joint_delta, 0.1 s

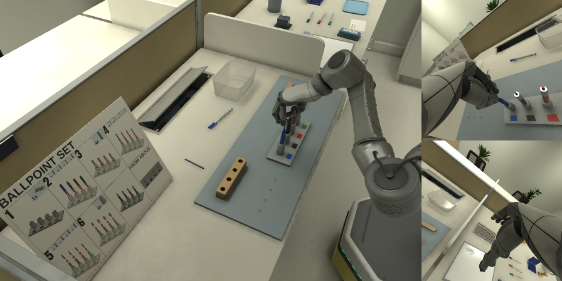R joints 63 76 -29 103 -106 89 -143, 605 -319 417, 0 0 -100, 100 0 0, 104, tips 9 -10 133, 25 112 135, 7 113 135, -11 113 131. L joints 32 55 -45 131 21 -99 84, 570 277 160, 4 3 -100, -93 -37 -5, 3, tips 17 -41 135, 26 -58 136, 6 -61 135, -11 -46 62. Torso joints 715. Base. Camera 394 1125 865, 33 -65 -69, -89 -46 1

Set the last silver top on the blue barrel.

L489495491490483515501497t499494498i499502499m500504498r500500500 B500500500
